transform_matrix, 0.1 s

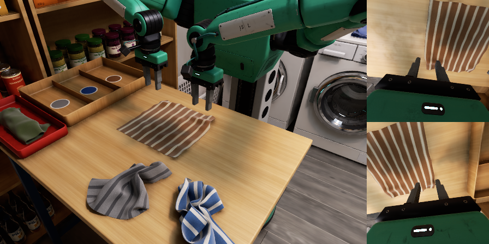R 427 -111 110, 0 0 -100, 0 -100 0, 40. L 425 103 115, 0 0 -100, 0 -100 0, 40. Base. Camera 995 530 551, -61 -54 -58, -66 75 -1
right matrix: 1.000 -0.002 0.000 0.427 -0.002 -1.000 -0.001 -0.111 0.000 0.001 -1.000 0.110; gripper: 0.040
left matrix: 1.000 -0.002 -0.005 0.425 -0.002 -1.000 0.004 0.103 -0.005 -0.004 -1.000 0.115; gripper: 0.040
base: 0.000 0.000 0.000

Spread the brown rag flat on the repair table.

right matrix: 1.000 -0.002 0.002 0.453 -0.002 -1.000 -0.002 -0.110 0.002 0.002 -1.000 0.123
left matrix: 1.000 -0.003 -0.002 0.453 -0.003 -1.000 0.005 0.101 -0.002 -0.005 -1.000 0.128
